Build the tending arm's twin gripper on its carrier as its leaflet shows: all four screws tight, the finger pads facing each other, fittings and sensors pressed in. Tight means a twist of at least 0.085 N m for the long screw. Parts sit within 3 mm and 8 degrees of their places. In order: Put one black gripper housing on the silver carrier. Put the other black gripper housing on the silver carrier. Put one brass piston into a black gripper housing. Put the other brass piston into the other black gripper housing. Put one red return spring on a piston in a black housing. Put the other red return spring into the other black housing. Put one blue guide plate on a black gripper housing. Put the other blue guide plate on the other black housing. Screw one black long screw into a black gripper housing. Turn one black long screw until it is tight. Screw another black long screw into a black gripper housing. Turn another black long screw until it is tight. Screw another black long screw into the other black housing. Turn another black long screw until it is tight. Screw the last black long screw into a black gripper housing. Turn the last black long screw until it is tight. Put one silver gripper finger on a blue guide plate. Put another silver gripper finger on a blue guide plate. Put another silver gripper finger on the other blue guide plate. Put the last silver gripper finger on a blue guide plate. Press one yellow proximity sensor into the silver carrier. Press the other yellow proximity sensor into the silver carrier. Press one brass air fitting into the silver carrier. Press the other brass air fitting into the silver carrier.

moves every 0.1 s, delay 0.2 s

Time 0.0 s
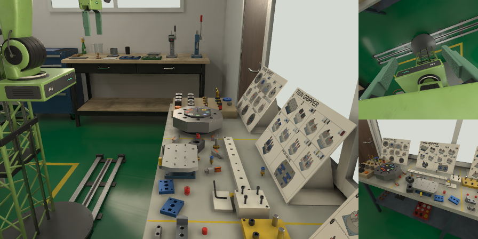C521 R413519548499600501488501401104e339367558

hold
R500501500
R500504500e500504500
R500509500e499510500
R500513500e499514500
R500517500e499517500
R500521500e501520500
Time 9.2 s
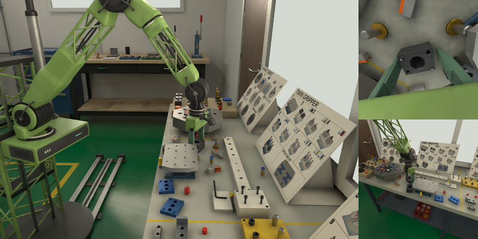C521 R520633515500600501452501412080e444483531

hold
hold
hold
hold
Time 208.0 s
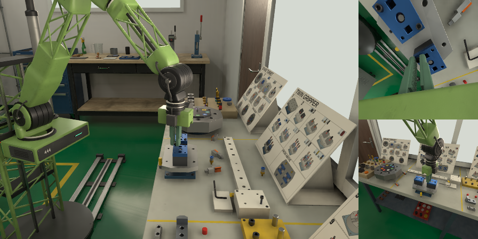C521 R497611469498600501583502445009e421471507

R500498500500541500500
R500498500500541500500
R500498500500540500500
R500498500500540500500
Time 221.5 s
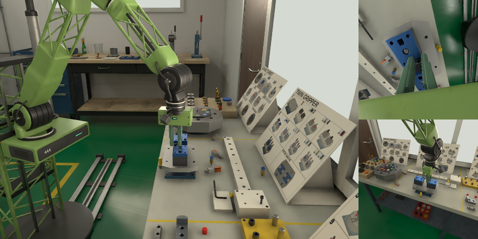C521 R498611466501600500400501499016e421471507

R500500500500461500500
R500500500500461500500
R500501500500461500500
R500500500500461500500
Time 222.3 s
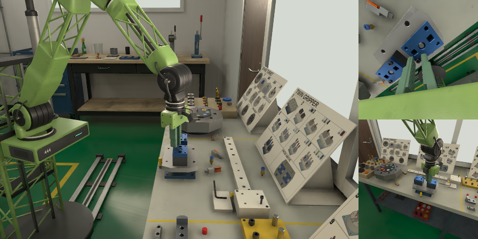C521 R499611467500600501472501404016e421471507

R500500500500461500500
R500500500500461500500
R500500500499461500500
R500500500499461500500
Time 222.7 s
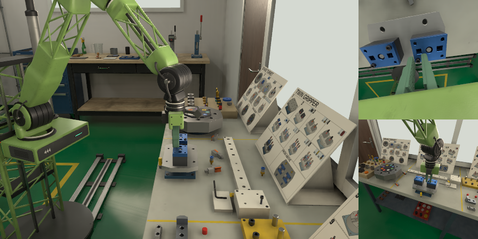C521 R498611468500600501531501405016e421471507

R500500501500461500500
R500500500500460500500
R500500500500459500500
R500500500500459500500
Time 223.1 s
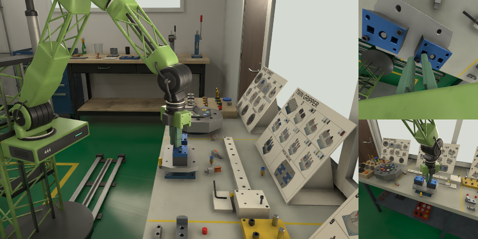C521 R497611469499600500580501439016e421471507

R500500500500460500500
R499500500500460500500
R500500500500459500500
R500499500500459500500
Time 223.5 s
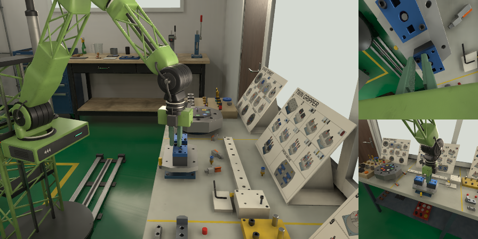C521 R496611469499600500599501489016e421471507

R500500500500459500500
R500500500500459500500
R500500500500463500500
R500500501500478500500
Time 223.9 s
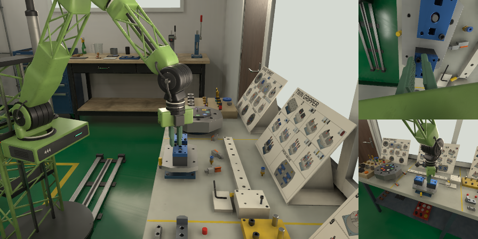C521 R496611468499600499586501550016e421471507

hold
R500500500
hold
hold
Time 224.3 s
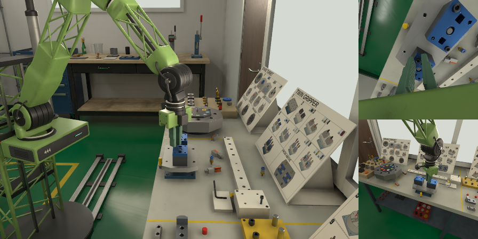C521 R495611468500600499570501572016e421471507

R500500500500503500485
R500500500500517500500
R500501500500533500500
R500501500500540500500
R500500499500541500500
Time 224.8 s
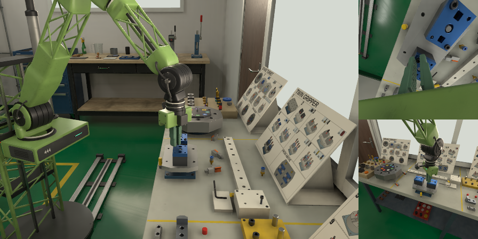C521 R496611469499600499586501551009e421471507

R500500499500541500500
R500500499500541500500
R500500499500541500500
R500500499500541500500
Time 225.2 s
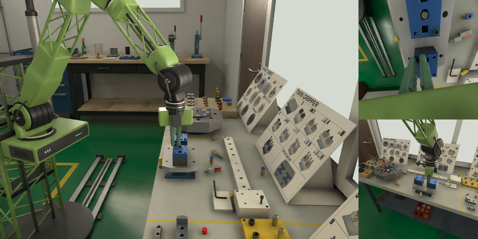C521 R496611469499600500600501499009e421471507

R500500499500541500500
R500500499500541500500
R500500499500540500500
R500500499500539500500
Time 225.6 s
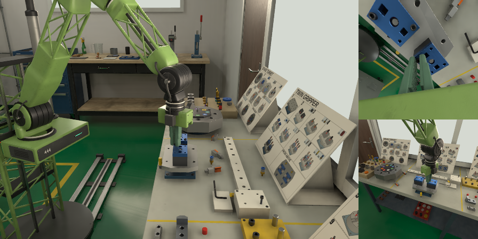C521 R497611469499600501575501434009e421471507

R500500499500539500500
R500500499500539500500
R500500499500539500500
R500500499500539500500
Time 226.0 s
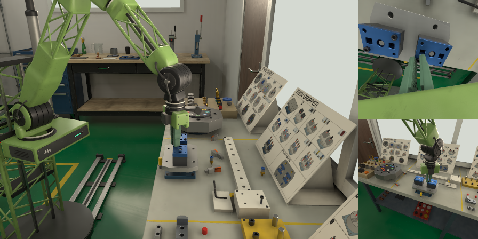C521 R498611468500600501524501403009e421471507

R500500499500539500500
R500500499500538500500
R500500499500538500500
R500500499500539500500
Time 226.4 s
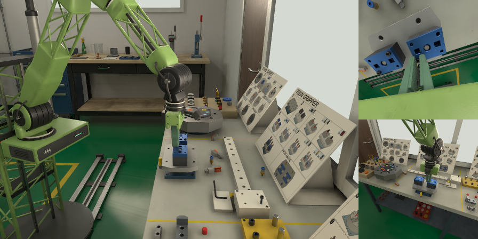C521 R498611467500600501466501406009e421471507

R500500500500539500500
R500500500500539500500
R500500500500539500500
R500501500500539500500
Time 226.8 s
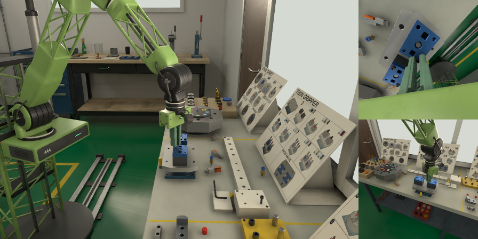C521 R498611467501600501423501436009e421471507

R500501500500539500500
R500501500500539500500
R500501500500539500500
R500500500500539500500
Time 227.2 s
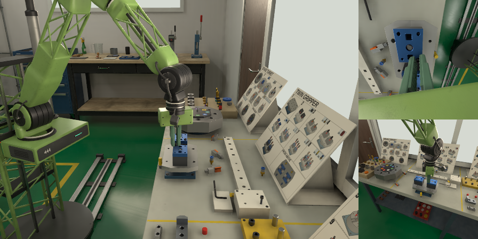C521 R497611466501600500400501491009e421471507

R500500500500539500500
R500500500500540500500
R500500500500540500500
R500500500500541500500
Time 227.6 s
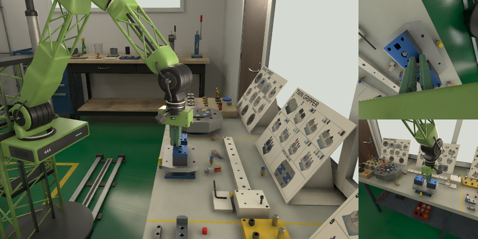C521 R496611466501600500417501556009e421471507

R500500500500541500500
R500500500500541500500
R501500500500541500500
R501500500500541500500
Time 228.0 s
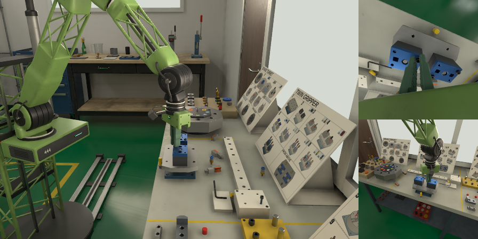C521 R496611466500600499465501594009e421471507

R501500500500537500500
R501500500500522500500
hold
hold
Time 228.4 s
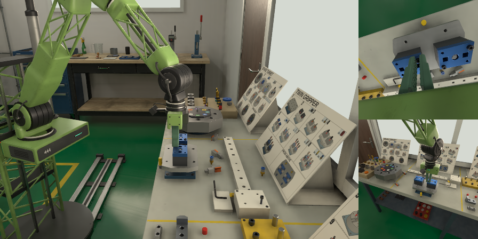C521 R495611467500600499513501599009e421471507

R500500500500500500500
hold
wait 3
R500500499499483499514
R500499499499466499506
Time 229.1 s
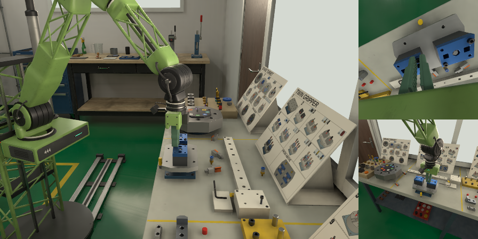C521 R495611467500600499516501599009e421471507

R500499499500461500500
R501500499500461500500
R501500500500461500500
R500500501500461500500
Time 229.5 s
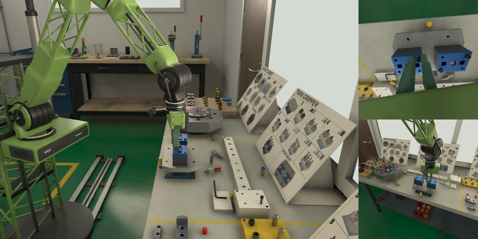C521 R496611466501600499462501592015e421471507

R500500501500461500500
R500500500500461500500
R500500500500461500500
R500501500500461500500
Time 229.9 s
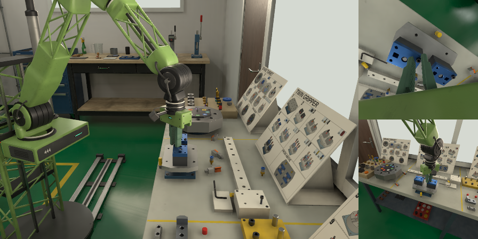C521 R497611466502600500416502555015e421471507

R500501500500461500500
R500500500500461500500
R500500500500461500500
R500500500500461500500
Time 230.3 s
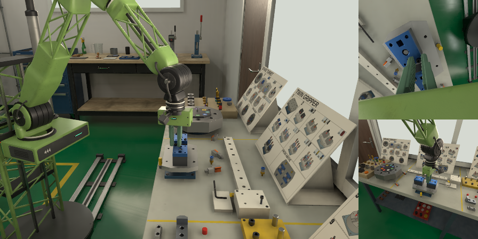C521 R498611466502600501400502498015e421471507

R500500500500461500500
R500499500500460500500
R500500500500459500500
R500500500500459500500
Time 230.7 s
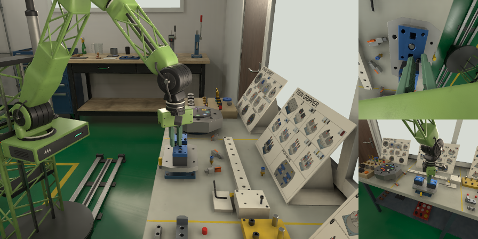C521 R498611466501600501415502448015e421471507

R500500500500459500500
R500500500500459500500
R500501500500459500500
R500500500500460500500
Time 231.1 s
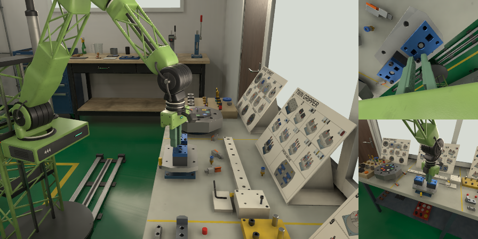C521 R498611467500600502470502405015e421471507

R500500500500460500500
R500500500500459500500
R500500500500459500500
R500499500499459500500
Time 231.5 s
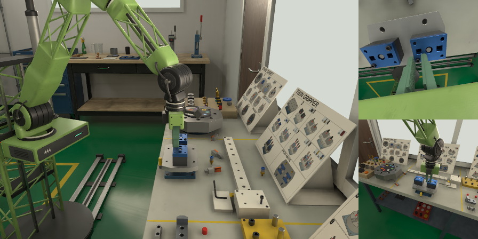C521 R498611468499600502531502405015e421471507

R500500500499459500500
R500500501500459500500
R499500500500459500500
R499500500500459500500
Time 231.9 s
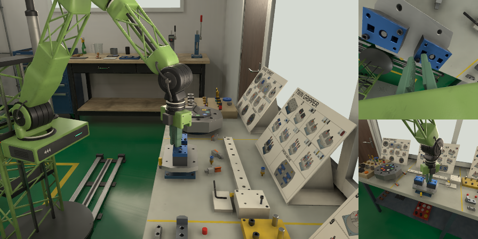C521 R497611469498600500576501435015e421471507

R500500500500459500500
R500500500500459500500
R500500500500459500500
R500500499500460500500
